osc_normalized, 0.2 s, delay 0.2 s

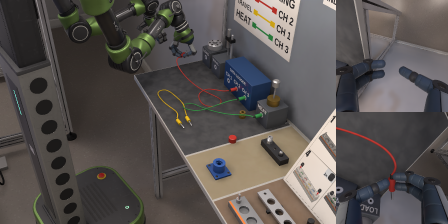R 557 -58 87, 2 16 -99, -49 86 13, 6, tips 0 -13 128, 12 10 130, -12 11 131. L 581 143 72, 22 -29 -93, 18 95 -25, 26, tips 0 22 130, 12 -21 130, -12 -21 131. Base. Camera -423 -1338 989, 46 65 -60, 81 -59 -2

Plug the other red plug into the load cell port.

[0.101, 0.005, -0.096, 0.044, 0.062, -0.323, 1.00, 0.000, 0.000, 0.000, 0.000, 0.000, 0.000, 0.000, 0.000, 0.000, 0.000, 0.000, 0.000, 0.000, 0.000, 0.000, 0.59, 0.000, 0.000, 0.000, 0.000, 0.000, 0.000, 0.000, 0.000, 0.000, 0.000, 0.000, 0.000]
